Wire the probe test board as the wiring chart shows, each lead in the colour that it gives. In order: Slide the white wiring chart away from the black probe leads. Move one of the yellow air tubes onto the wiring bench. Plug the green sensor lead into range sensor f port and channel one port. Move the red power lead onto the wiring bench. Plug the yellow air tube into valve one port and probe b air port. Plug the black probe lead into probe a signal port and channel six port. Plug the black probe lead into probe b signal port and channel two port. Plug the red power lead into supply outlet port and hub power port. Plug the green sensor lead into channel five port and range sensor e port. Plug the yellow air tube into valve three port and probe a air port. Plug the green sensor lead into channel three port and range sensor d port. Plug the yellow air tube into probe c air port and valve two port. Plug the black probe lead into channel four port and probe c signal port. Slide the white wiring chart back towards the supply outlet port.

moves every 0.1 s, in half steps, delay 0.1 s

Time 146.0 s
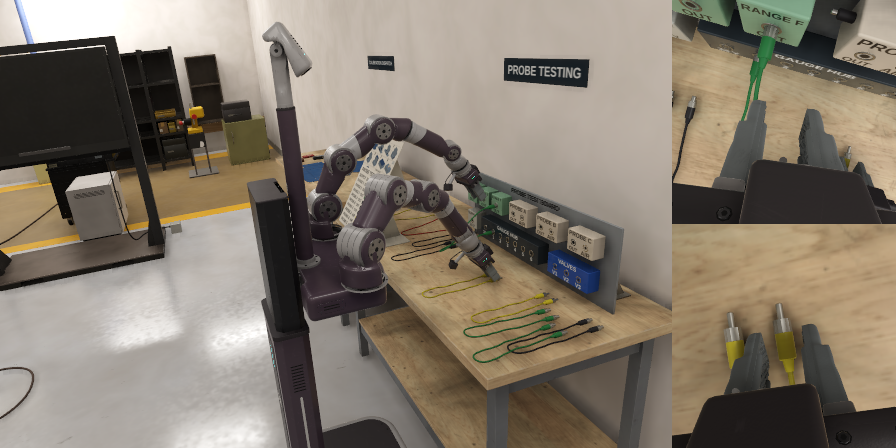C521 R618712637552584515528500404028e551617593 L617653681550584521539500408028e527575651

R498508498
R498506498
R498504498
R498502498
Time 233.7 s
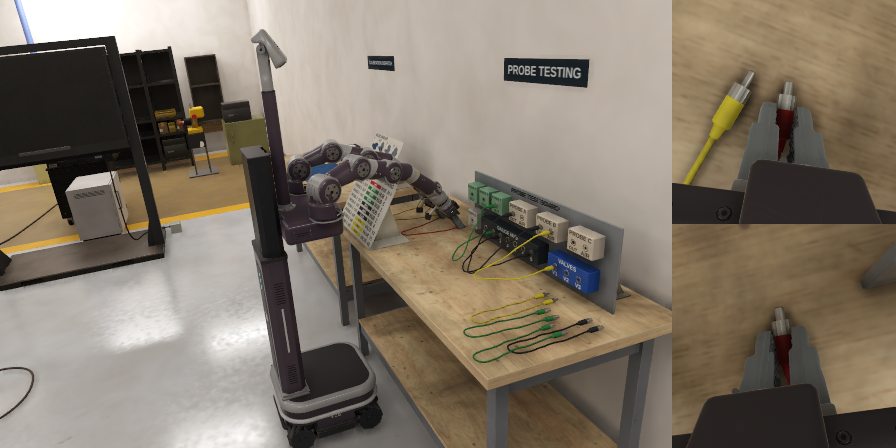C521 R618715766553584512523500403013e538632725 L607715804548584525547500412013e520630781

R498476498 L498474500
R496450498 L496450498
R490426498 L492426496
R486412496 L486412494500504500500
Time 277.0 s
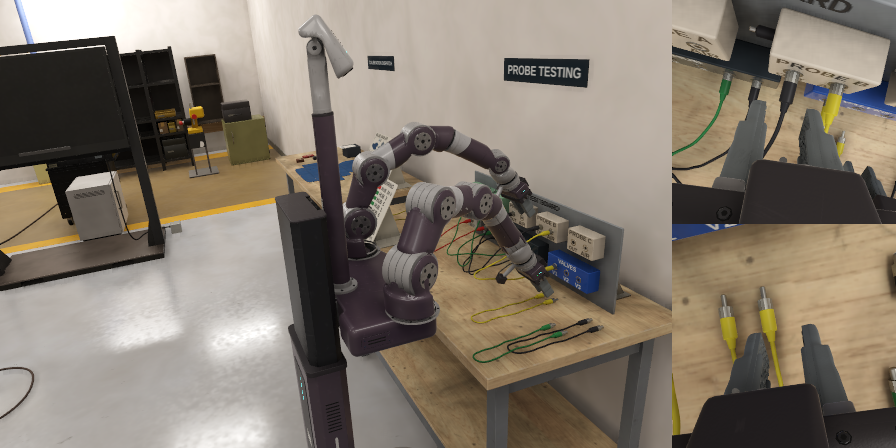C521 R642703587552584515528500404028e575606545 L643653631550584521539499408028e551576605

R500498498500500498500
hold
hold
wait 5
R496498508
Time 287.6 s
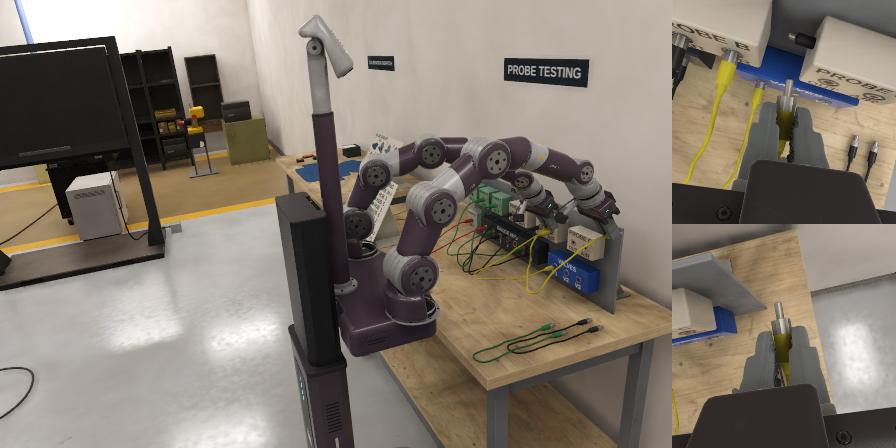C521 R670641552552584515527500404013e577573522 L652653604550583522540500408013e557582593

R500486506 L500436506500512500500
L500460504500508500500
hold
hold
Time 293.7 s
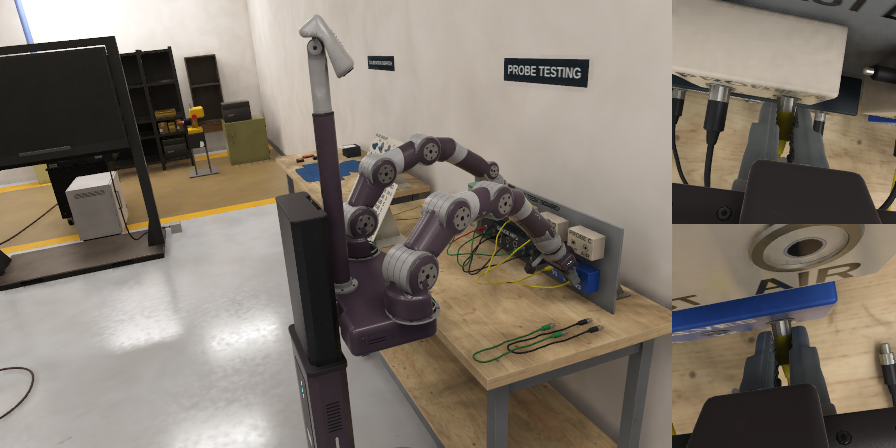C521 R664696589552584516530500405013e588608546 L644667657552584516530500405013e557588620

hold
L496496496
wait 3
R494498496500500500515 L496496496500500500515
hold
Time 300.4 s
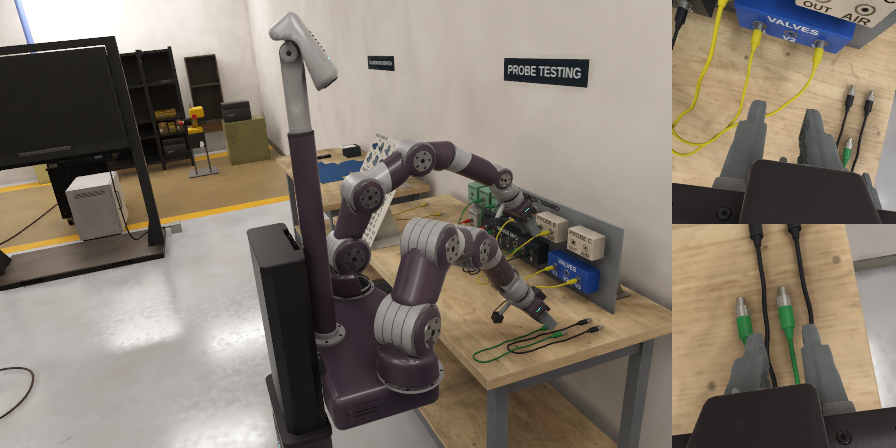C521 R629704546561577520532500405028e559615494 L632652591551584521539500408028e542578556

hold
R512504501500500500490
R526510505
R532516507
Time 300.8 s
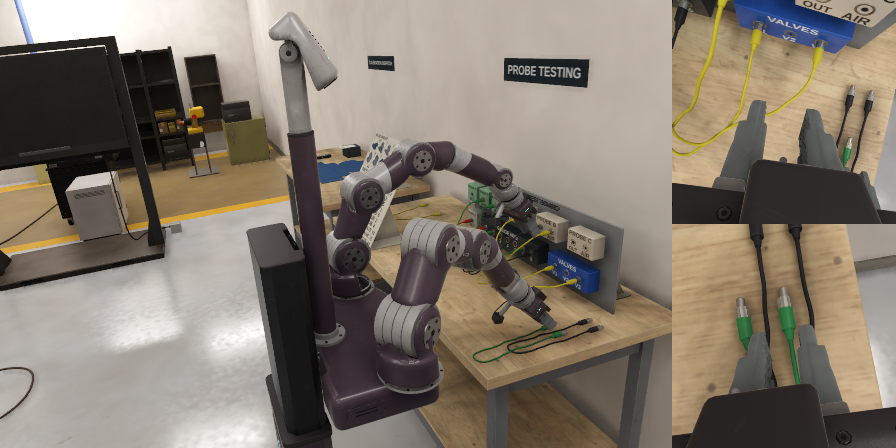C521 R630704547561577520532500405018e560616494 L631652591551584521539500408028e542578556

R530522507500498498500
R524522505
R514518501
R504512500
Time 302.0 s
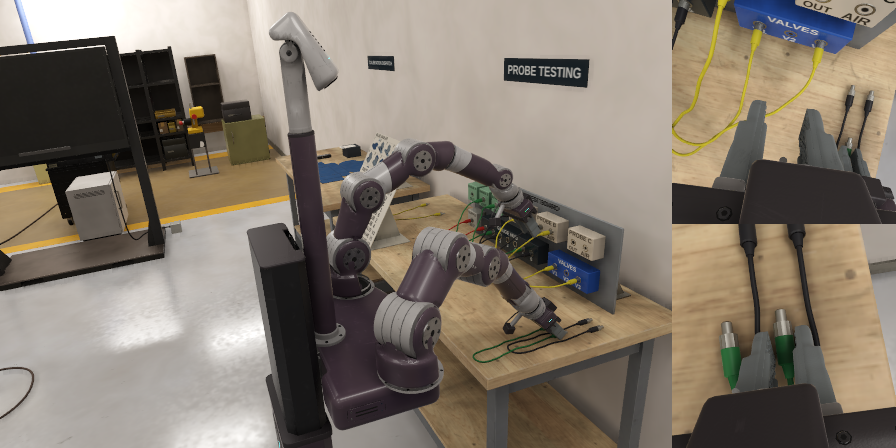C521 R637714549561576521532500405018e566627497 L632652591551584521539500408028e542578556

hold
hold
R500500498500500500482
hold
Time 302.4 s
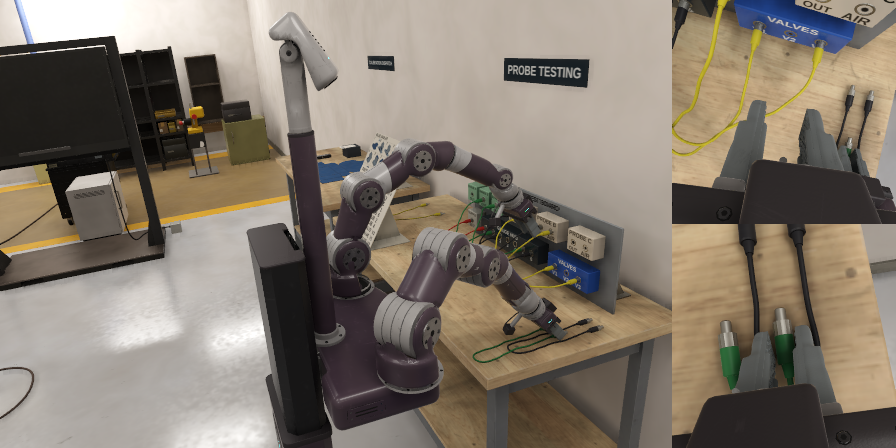C521 R637715549561576521532500405018e566627497 L632652591551584521539500408028e542578556

hold
hold
R498488496
R498468496
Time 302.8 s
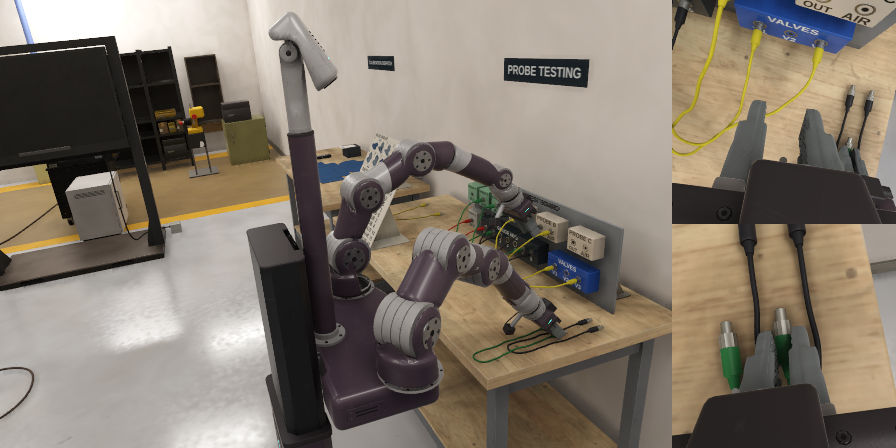C521 R637715549561577521532500405013e566627497 L632652591551584521539500408028e542578556

R500448490500502500500 L498504488500498500500
R503436476500506500500 L495516470500496500500
R506438452500512500500 L494530450502494500500
R511450423500520500500 L491542432502494500500
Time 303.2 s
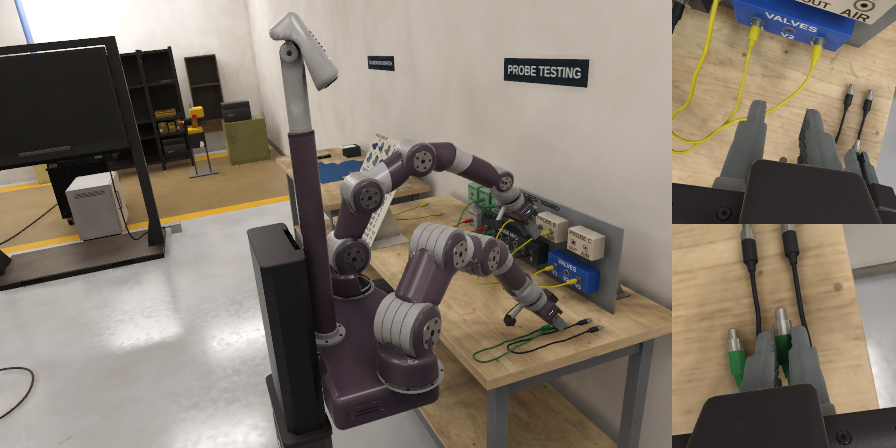C521 R638705546561576520531500405013e565619495 L631654589550584522540500408028e542578555

R516460407498524500500 L491548422500492500500
R516464405498524500500 L491554420500492502500
R514464403500524500500 L491556418500492500500
R514462403500526500500 L491554418498490500500
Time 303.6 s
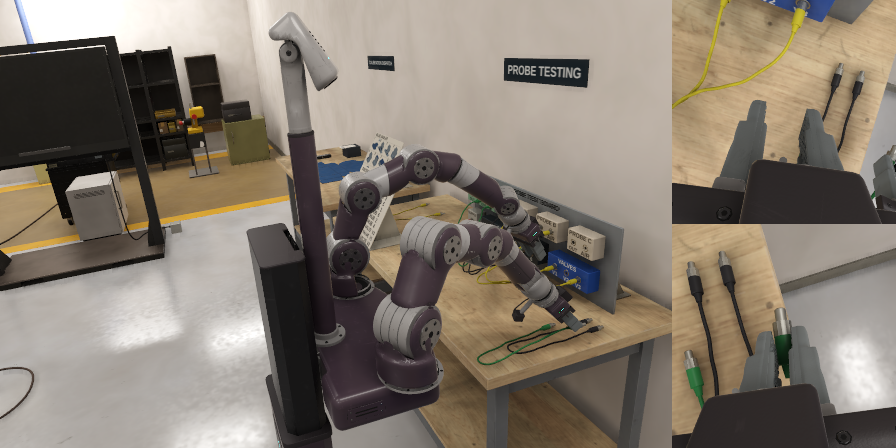C521 R641696528564576510516500401013e563609486 L630665573548584525545501411028e543581547

R512462407498526500500 L485560427498490500500
R512466411498524500500 L479568439500492500500
R511472425498520500500 L470574453
R506478446498514500500e507474482 L465576471500496500500
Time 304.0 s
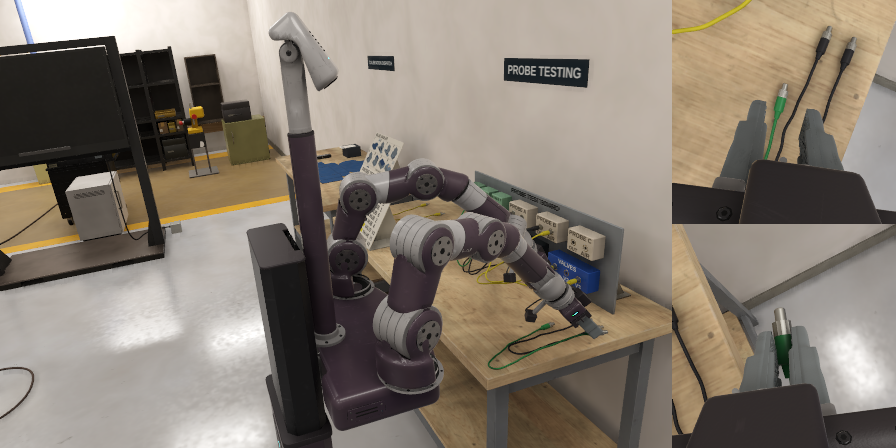C521 R644688509565576499498500400013e562602477 L627679557546584529552501414028e545589539

R503484468500508500500e506482492 L465566485e496528494
R501494486e504496496 L474548493
L484528495
hold
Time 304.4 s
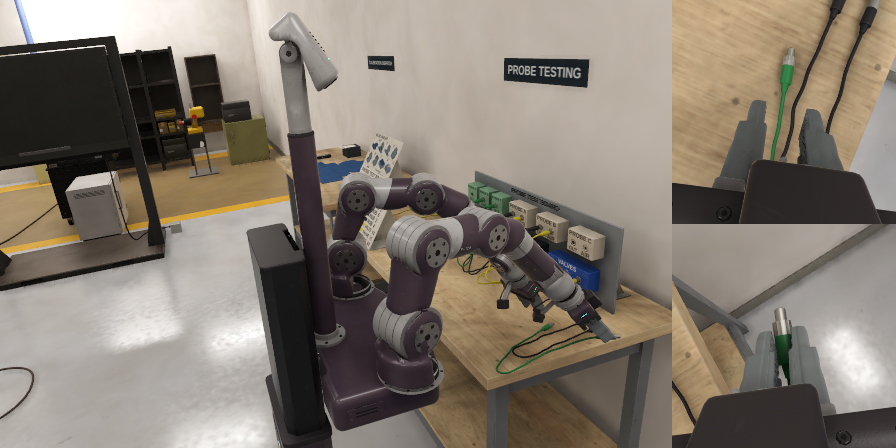C521 R645686501564576494491500400013e562598475 L621694552546584530553501415028e544597536

L496500500
hold
L498498500
hold
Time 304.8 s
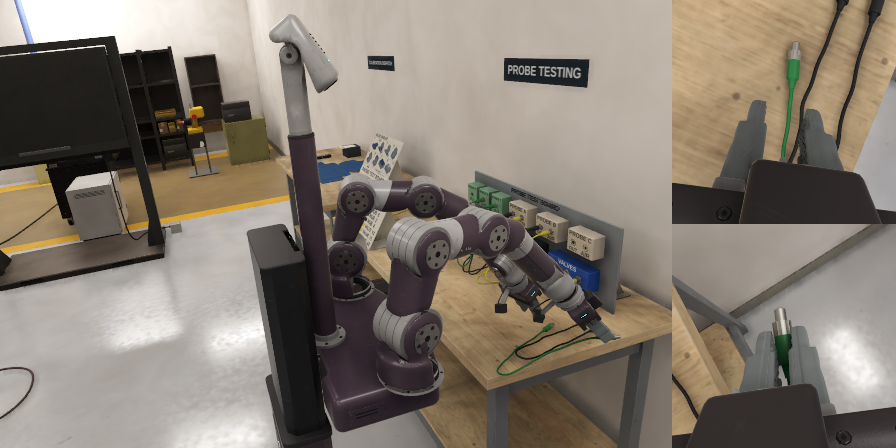C521 R645686501564576494491500400013e562598475 L620696552546584529553501415028e544598536

hold
R498496500
hold
R498498500
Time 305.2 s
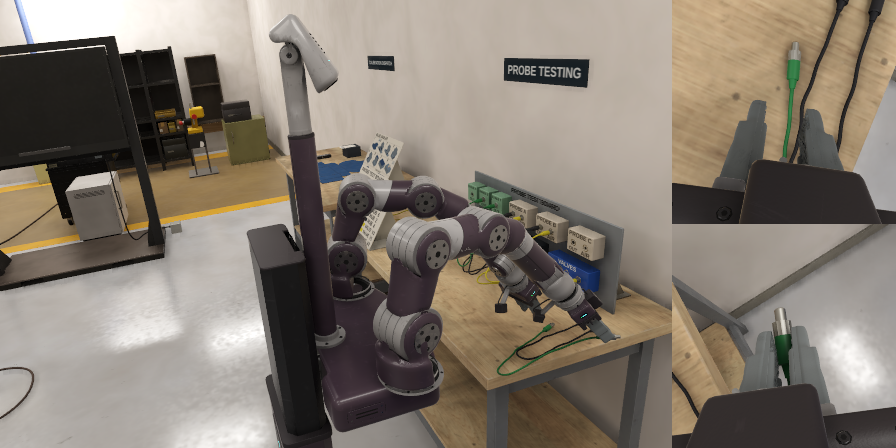C521 R645685501564576494491500400013e562598475 L620695552546584529553501415028e544598536

hold
hold
L512510503500496498492
L526524511500492498500
L535534517498492500500
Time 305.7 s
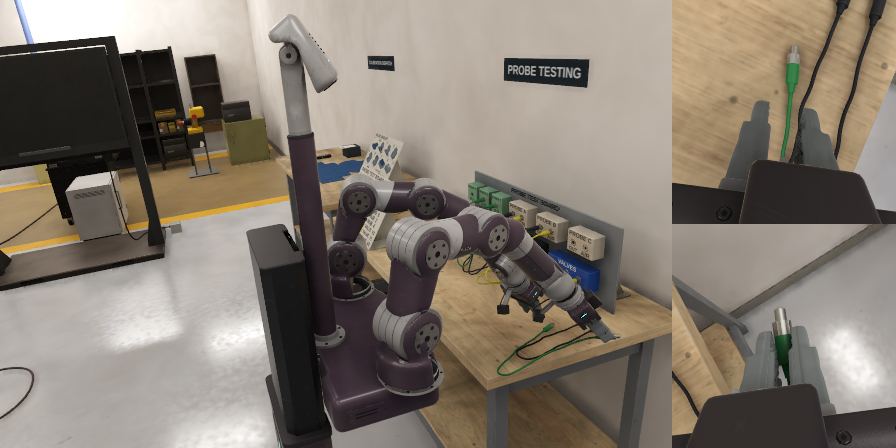C521 R645685501564576494491500400013e562598475 L622697553545584530555501416020e545599536

L541538518498492500500
L541540518500490498500
L535538517500492496500
L525532515
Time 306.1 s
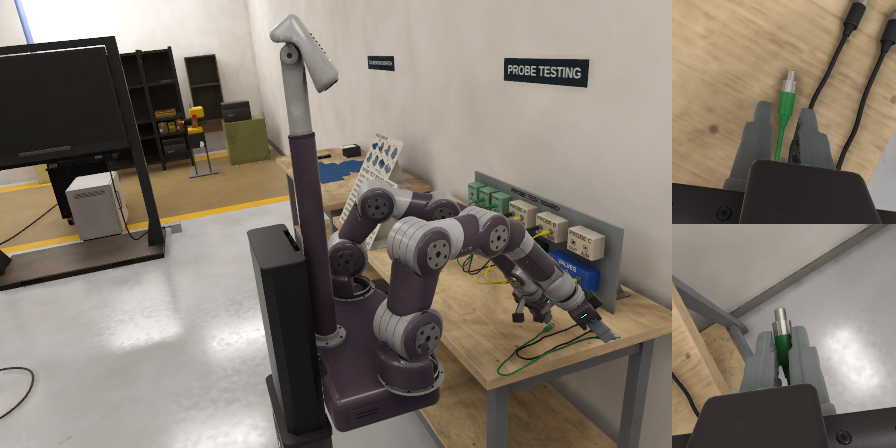C521 R645686501564576494491500400013e562598475 L631706557543584533561500420020e554609537

L514524511
L506518506
L502512502
L498510500
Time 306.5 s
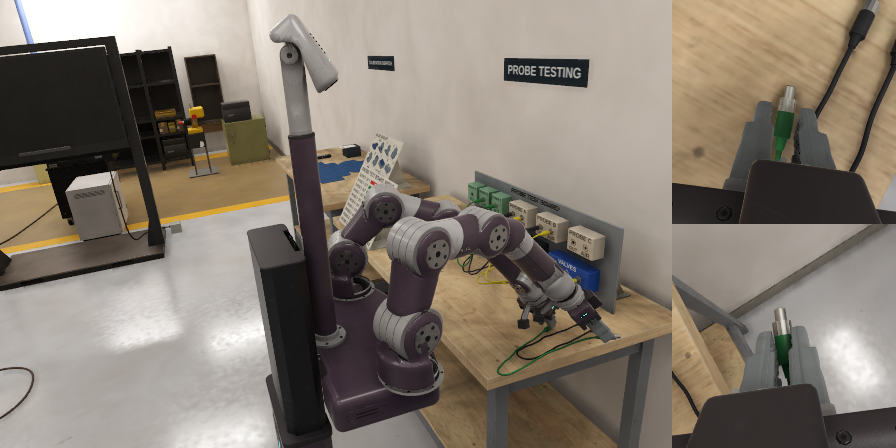C521 R645686501564576494491500400013e562598475 L634712559543584533561499421020e557616538

L498508500
L498508500
L498508500
L498506498
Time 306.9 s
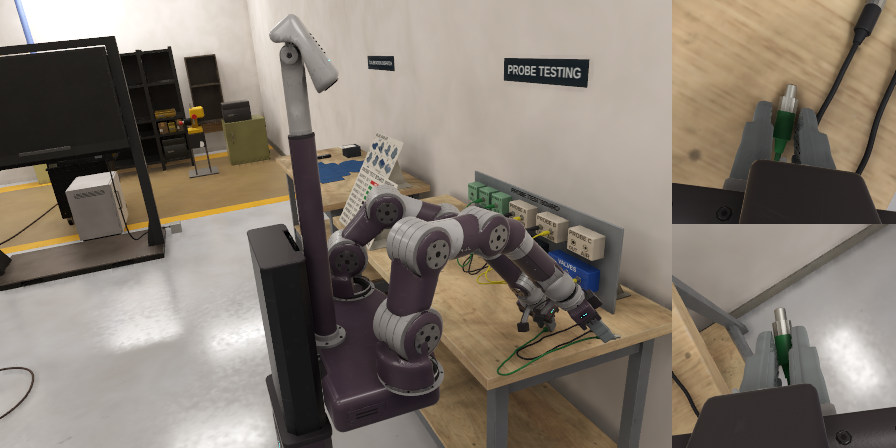C521 R645686501564576494491500400013e562598475 L634714559544584533561499421020e558618539

L498504498
hold
hold
hold
L498498500500500500480
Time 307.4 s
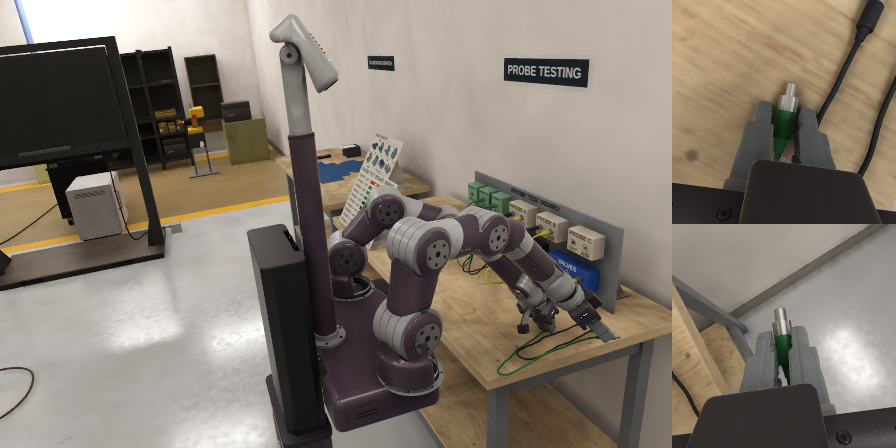C521 R645686501564576494491500400013e562598475 L634715559544584533561499421020e558619538

hold
hold
hold
Re502498500 L498486500e494498500
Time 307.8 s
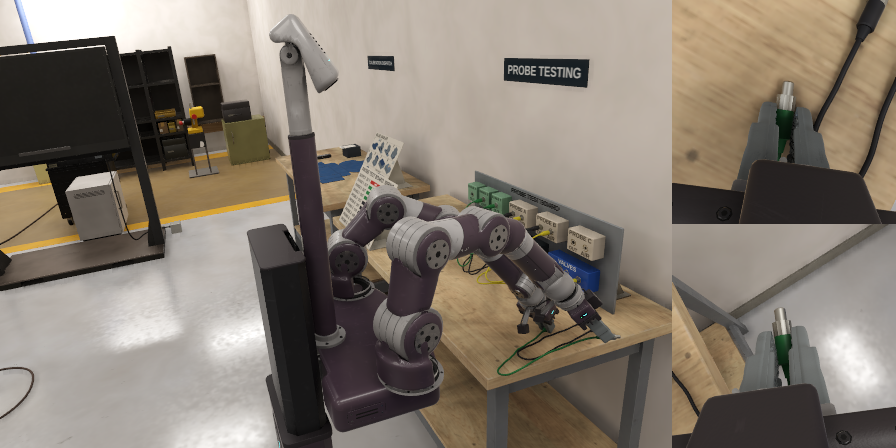C521 R645686501564576494491500400013e562598475 L634715559544584533561499421014e558619538

L498464500
R502486502500498500500 L500440500
R508468506500492500500 L504420500500504502500
R516446507500484500500 L510408502500510502500
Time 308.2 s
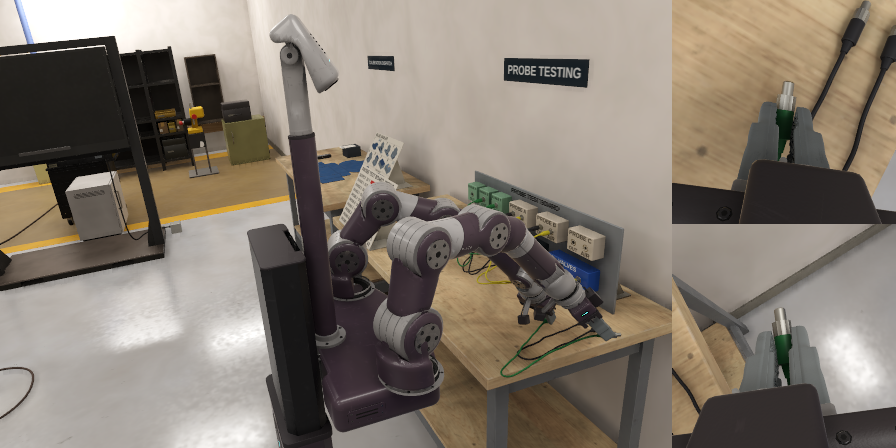C521 R646684501564576495492500400013e562597475 L634706559544584532560499420014e556614538

R524424509500478500500 L516400505500516500500
R529412515500476500500 L520396505500518500500
R531408519500476500500 L522394505500520502500
R529408519500478500500 L522394505500520502500
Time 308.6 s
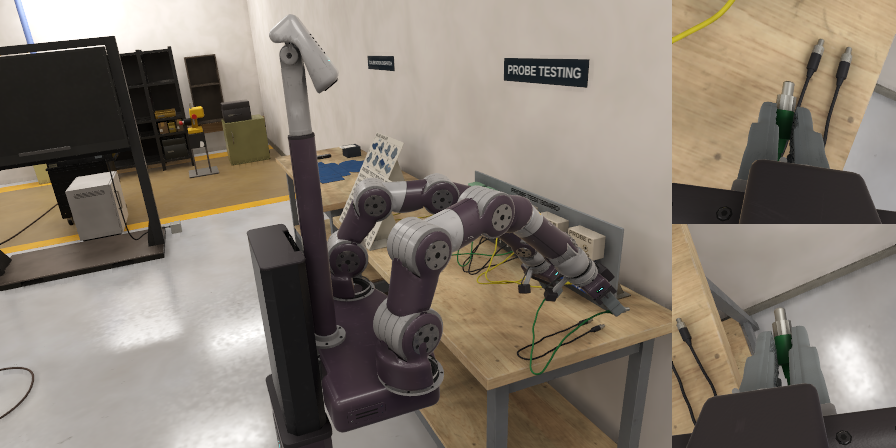C521 R651667504564576506509500400013e563587472 L639684560548584527550499414014e554599540

R527408521500480500500 L522394503500518500500
R525408523500482500500 L518392499500516500500
R521412523500484500500 L514392499500514500500
R517424521500486500500 L510394498500512500500
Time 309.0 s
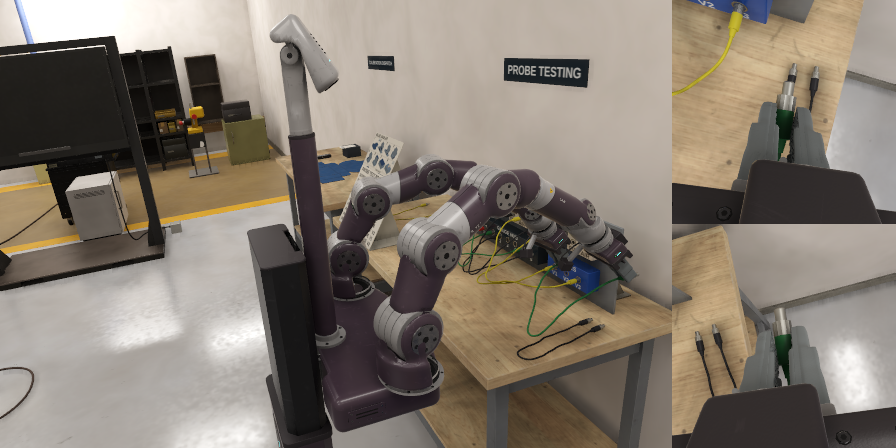C521 R658647509562577515523500403013e565576471 L643661560550584521538500408014e551586542

R513446515500490500500 L508398496500510500500
R506468508500494498500 L508412496500510500500
R502486502 L506436498
L504460500500504500500
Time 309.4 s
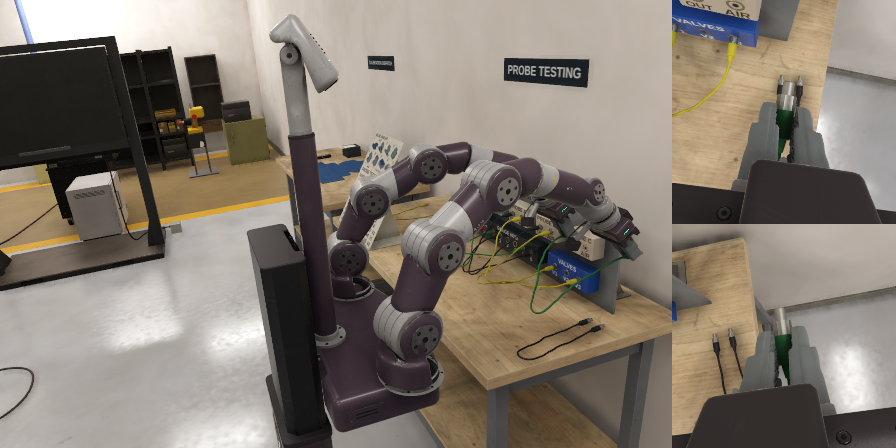C521 R660637512561577519529500404013e566574471 L645641560552584517531500405014e548579543

R498498500
hold
L496498498
hold
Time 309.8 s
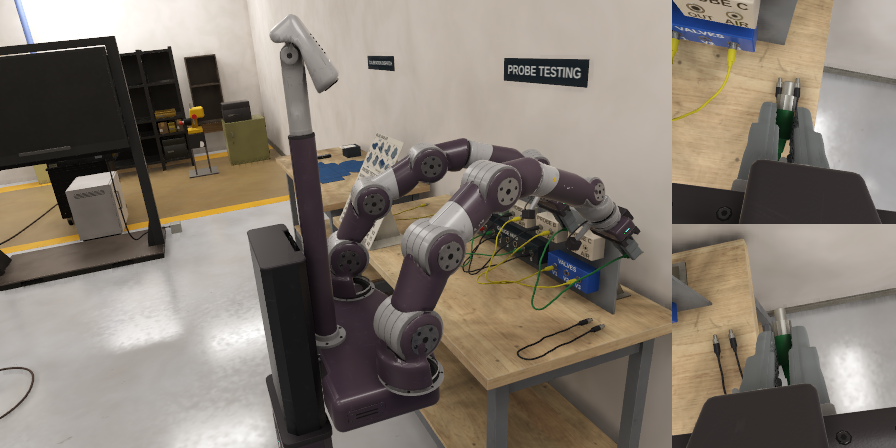C521 R661637512562577519529500404013e566574471 L646638560552584516530500405014e548578543

hold
L498498500 B500503500
B501509500
B502516500
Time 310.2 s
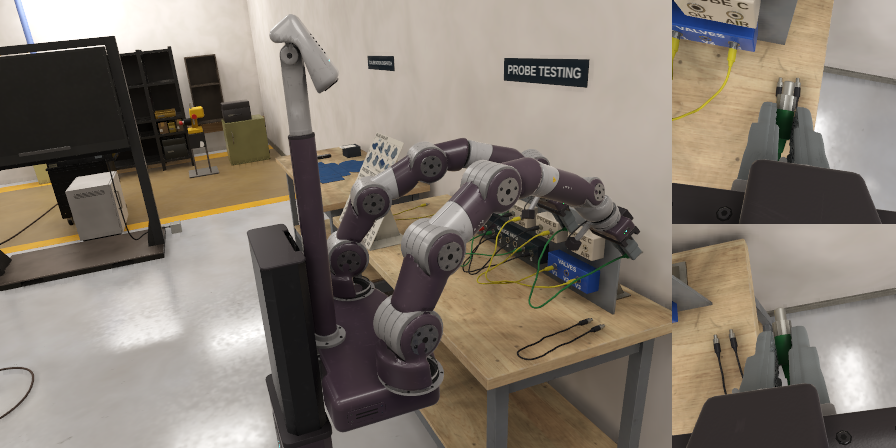C521 R660637512562576519529500404013e565574471 L646638560552584516530500405014e547578544

B503524500
B504531500
B505537500
B506544500
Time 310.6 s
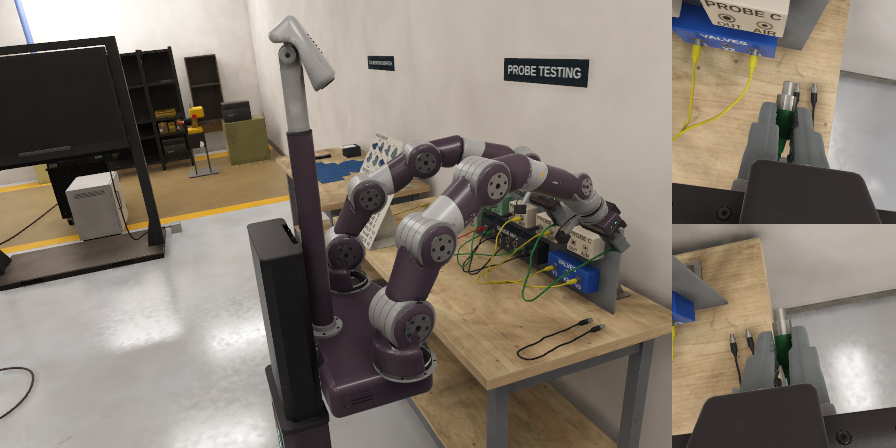C521 R658637524562576519529500404013e564574481 L644638572552584516530500405014e546578554

B507550500
B507554500
B507559500
B508562501
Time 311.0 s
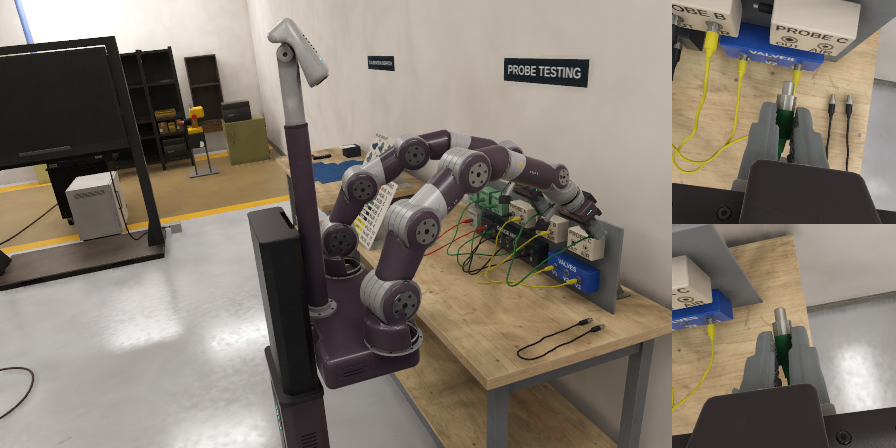C521 R655637547562577519529500404013e560574503 L640638594552584516530500405014e542578575

B509565501
B509568500
B508569500
B509570500
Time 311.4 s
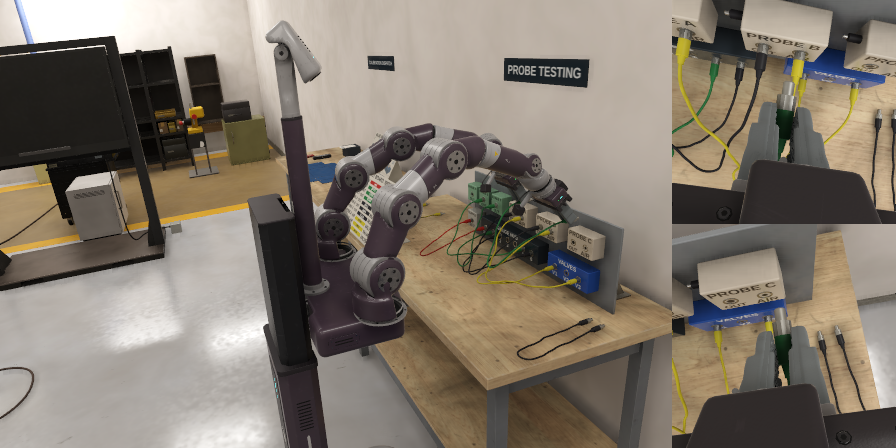C521 R650637576562577519529500404013e555574531 L635638624552584516530500405014e537578604

B509569500
L498498500 B509568500
B508566501
B508564501
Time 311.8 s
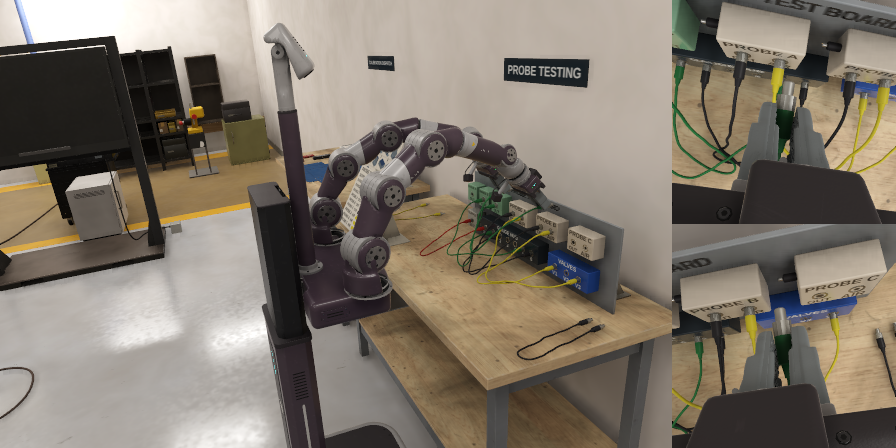C521 R644637607562576519529500404013e550574562 L630638655552584516530499405014e532578634

B508560500
B507555500
B507552500
B506546500
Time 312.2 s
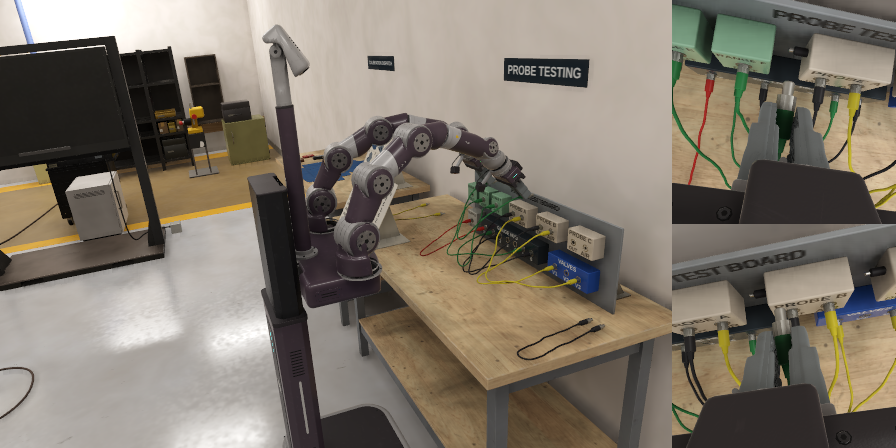C521 R640637633562577519529500404013e545574589 L625638681552584516530499405014e527578661

B505540500
B504534500
B503526500
B503519500
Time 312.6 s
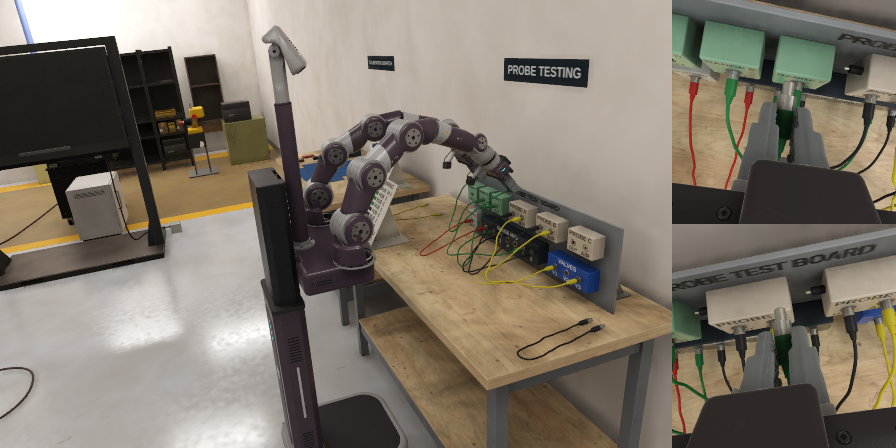C521 R637637650562577519529500404013e542574607 L622638698552584516530499405014e524578679

B502512500
hold
hold
hold
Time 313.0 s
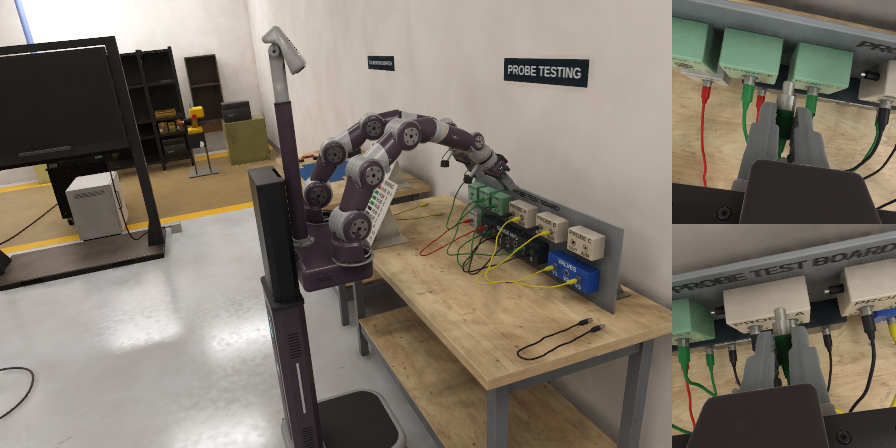C521 R636637654562577519529500404013e541574613 L621638702552584516530499405014e523578685

hold
R493512518 L493502520
R488530539 L486508541
R484546557 L480512561
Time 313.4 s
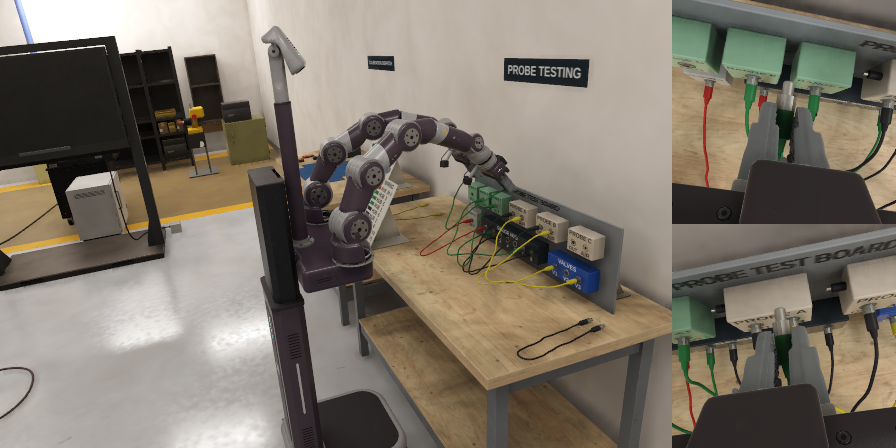C521 R636640656562577519529500404013e542574613 L621638704552584516530500405014e523578686

R481556565 L475514575
R480566561 L473516581502500500500
R482578551 L471518583
R487586533 L473520575
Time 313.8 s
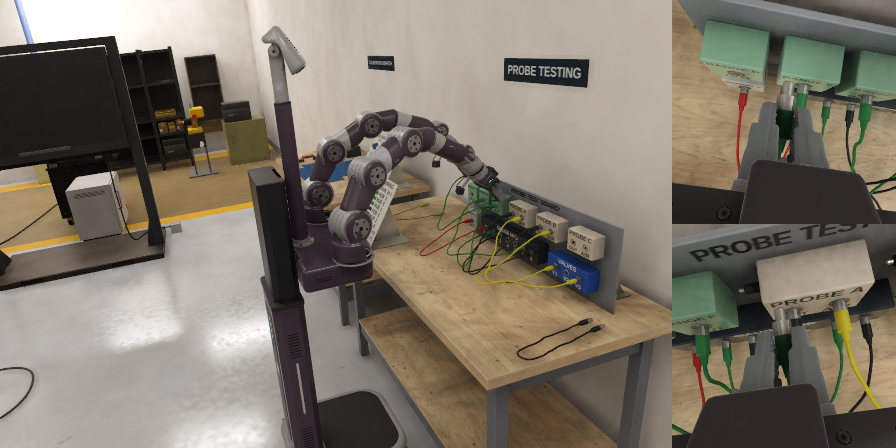C521 R632653670562577518529499404013e544581621 L616642721552584516530500405014e520578692

R493594514 L476524563
R498594500 L483530535
R500586494 L490528506
R500566490 L494514496
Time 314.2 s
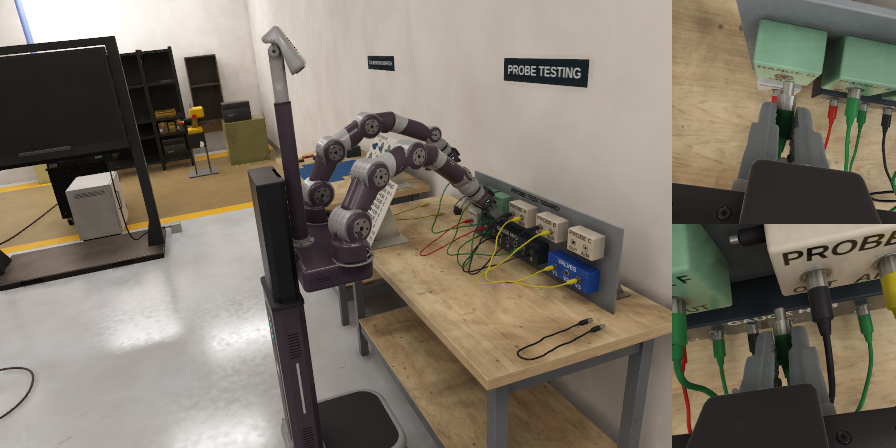C521 R631674673561577519530500404013e547593627 L612649732552584516530500405014e519579699

R498542492 L496502496
R498518494
R498506496
hold
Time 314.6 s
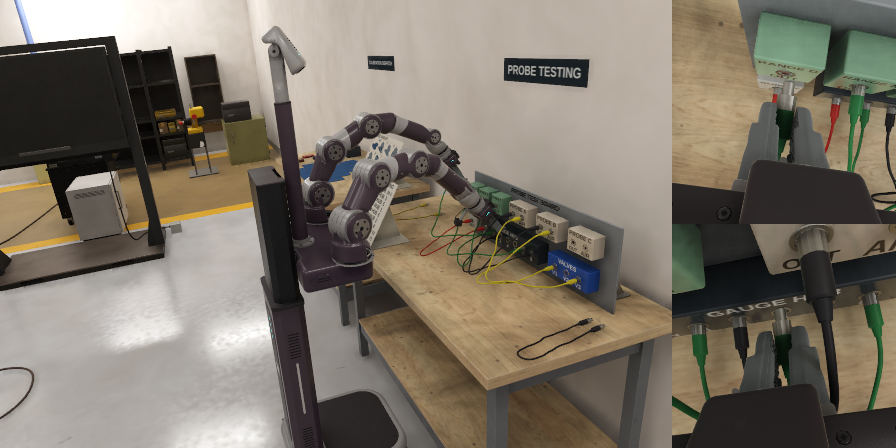C521 R631682672562576519530500405013e549600627 L611650732552584517530500405014e519579699

R498498498
hold
hold
R498518500 L500520498
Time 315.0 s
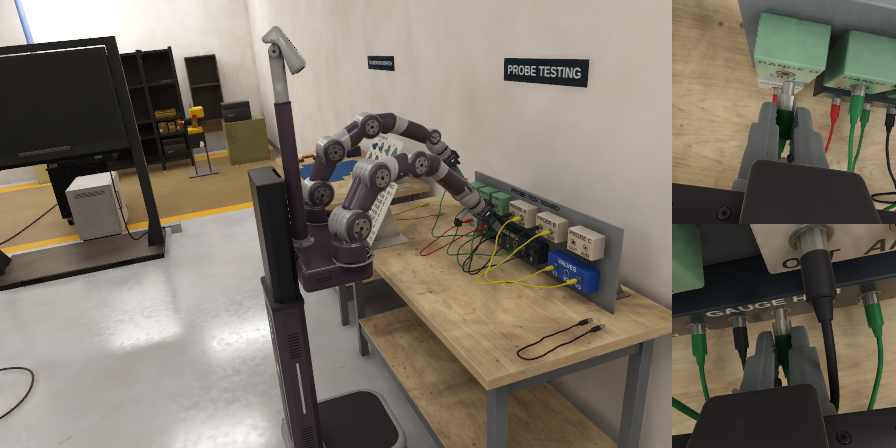C521 R631682672561577519530500405013e549600627 L611650732552584517530500405014e519579699

R498538500 L504544500
R500550502 L508560502
R500554504 L508566502
R506536504 L510552502
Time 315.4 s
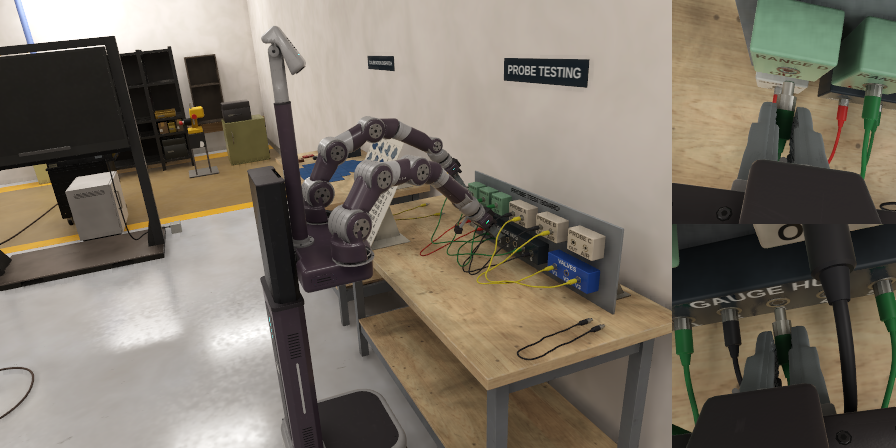C521 R632691673561577519530500404013e550606628 L613661732552584516530500405014e522583700

R510518504 L512530504
R512504504 L512512504500502500500
R514500503 L514502503
R514498503 L516498503
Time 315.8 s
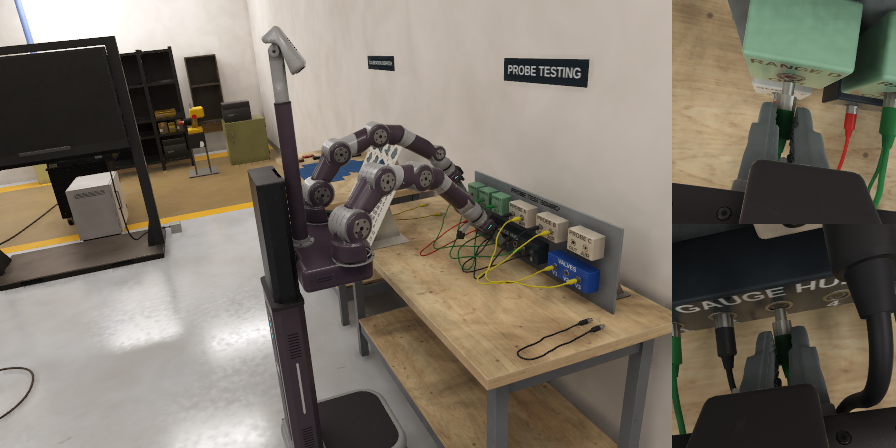C521 R634696674561577519530500404013e552612630 L616667734552584516529500404014e526589701

R512498502 L514496503
R510498502 L510496502
L508498502
hold
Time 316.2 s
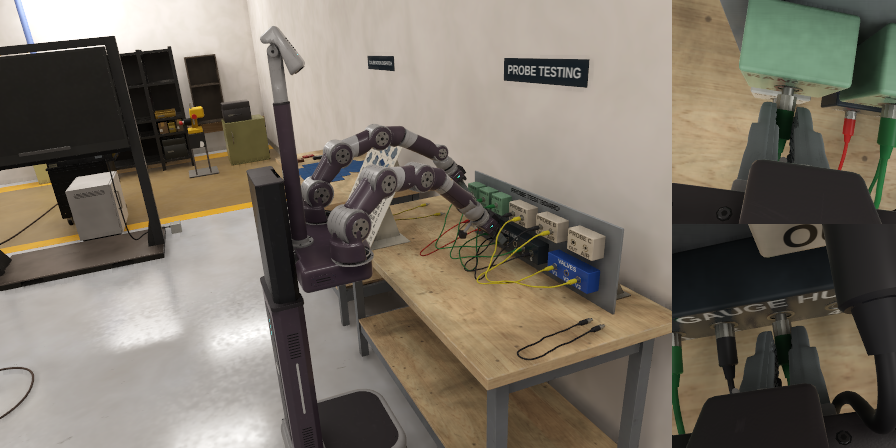C521 R636696675561577519530500404013e554613630 L618667734551585516529500404013e529592702

hold
R512498504 L512496504
R520498505 L520496505
R526496507 L528496507
R530496509 L532496509
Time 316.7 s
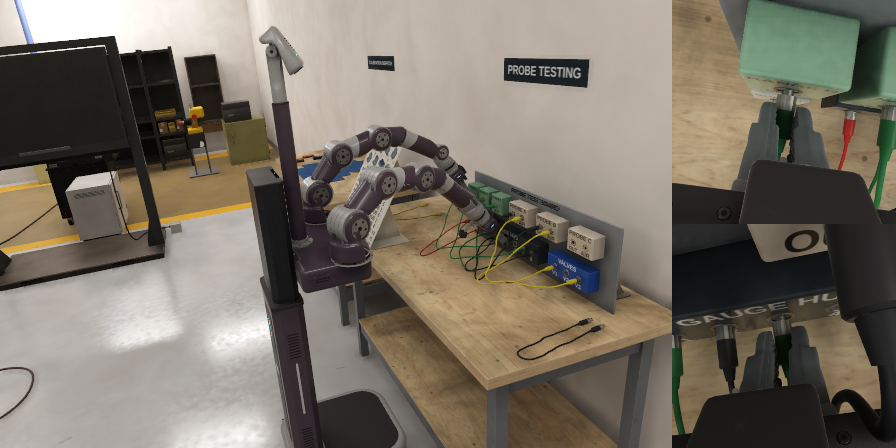C521 R636696675561577519530500404013e555613631 L618667734550585515529500404013e530593702

R524496507 L524496507
R522496507
R514498503 L514496503
R506498502 L506496502
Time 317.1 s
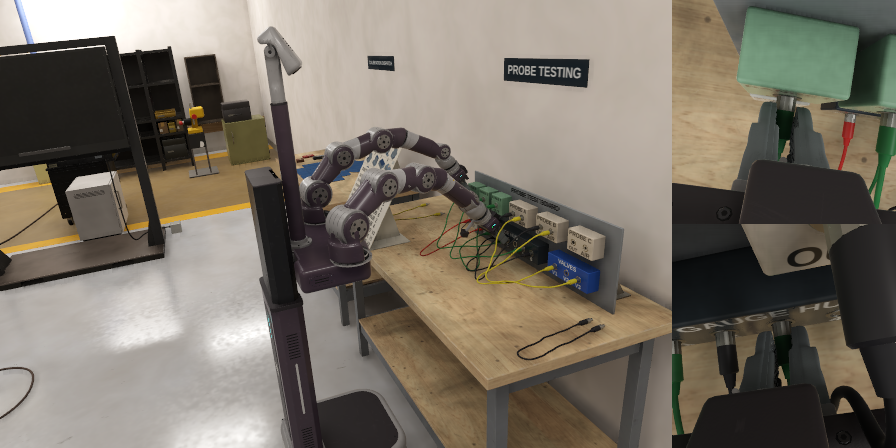C521 R637696675560578518530500405013e556614631 L619667734549586515529500404014e531595703

R500498500502500498500 L500496500
R496498498 L496496498
hold
R496498498
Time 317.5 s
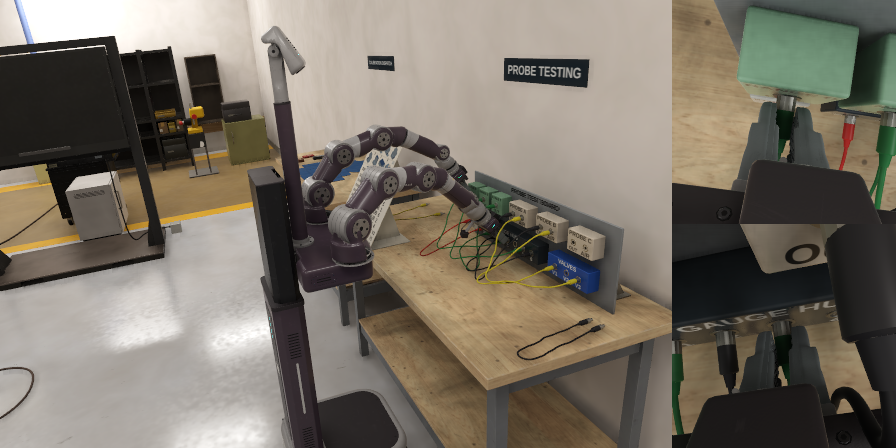C521 R637696675561577519530500405013e555613631 L619667734551584516529500404014e529592702

hold
hold
hold
L496496498
R492498496 L494494498
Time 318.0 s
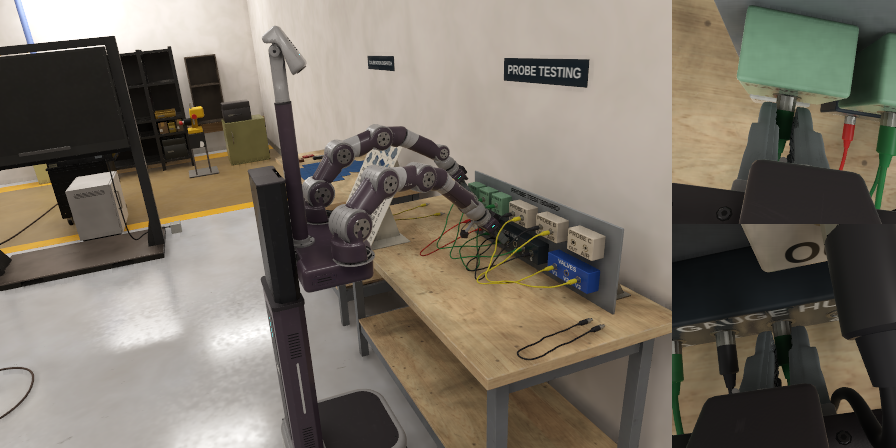C521 R637696675561577519530500405013e554613630 L619667734552584516529500404014e529592702

hold
hold
L496496498
hold
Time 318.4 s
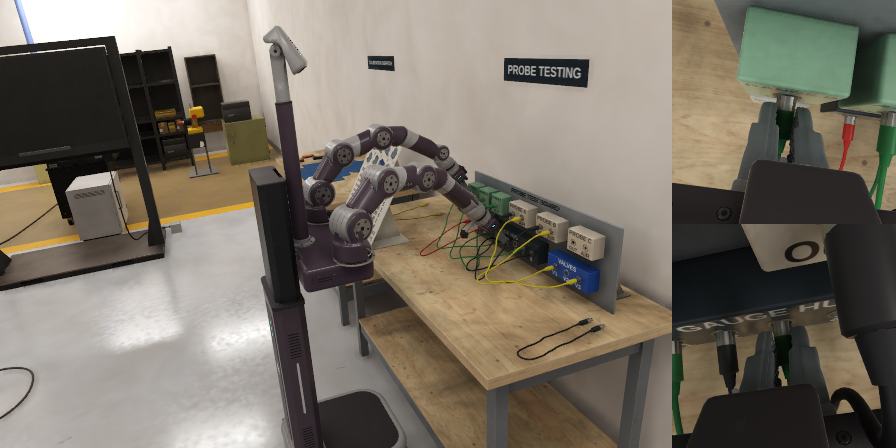C521 R637696675561576519530500405013e554613630 L619667734552584516529500404014e528591702

hold
hold
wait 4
R492498496500500500515 L496496498500500500515
hold
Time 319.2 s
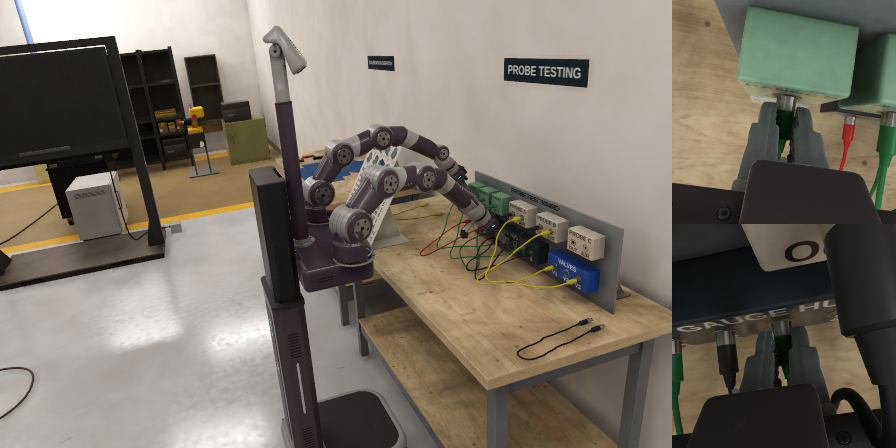C521 R637696675562576519530500405018e554613630 L619667734552584516529500404016e529591702

hold
R492490498 L492488496
R486472497 L482468495502498498500
R480448495 L472446493
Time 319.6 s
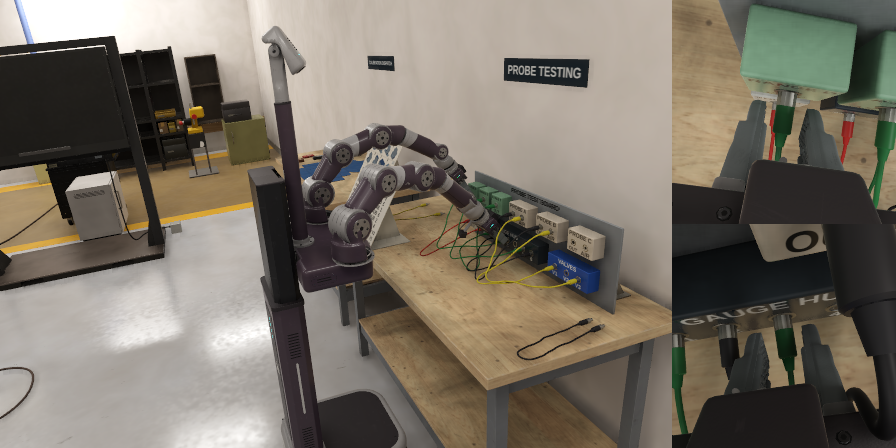C521 R635694675561576519530500405028e553612630 L618665734552584516529500404029e528591702

R478428495 L468430489
R482416495498500502500 L474436489
R486410497 L482450493
R488410500 L492470496
